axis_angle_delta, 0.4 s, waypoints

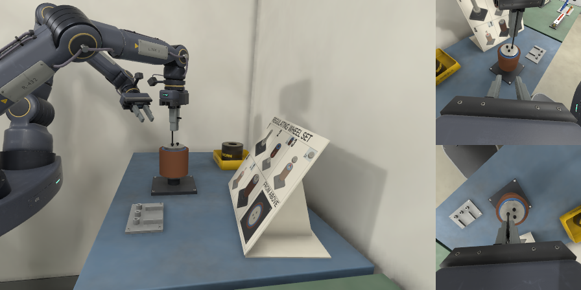R 546 63 217, 0 0 -100, 50 87 0, 4. L 445 222 223, 45 -65 -61, -82 -57 0, 30. Base. Camera 520 -819 363, 19 96 -23, 98 -19 4

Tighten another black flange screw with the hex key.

right position: -0.6 -0.3 -0.2; rotation: 0.00 0.01 -1.00 54.0; gripper: 0.0
left position: 0.0 0.0 0.0; rotation: -0.01 0.38 0.93 0.5
base: 0.0 -0.1 0.0
